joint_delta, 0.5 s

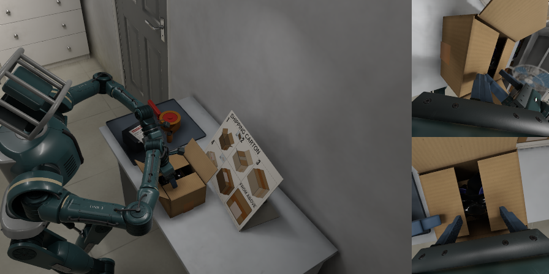R joints 87 23 -88 101 74 -83 58, 479 -29 135, 25 8 -97, 34 -94 1, 84. L joints 69 51 -76 114 87 -47 77, 461 62 145, 24 -69 -69, 23 -65 73, 0. Torso joints 351. Base. Camera 351 -1011 1327, 19 69 -70, 98 -22 5

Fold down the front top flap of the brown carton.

R498501499498501502498499 L674367514256601210428500
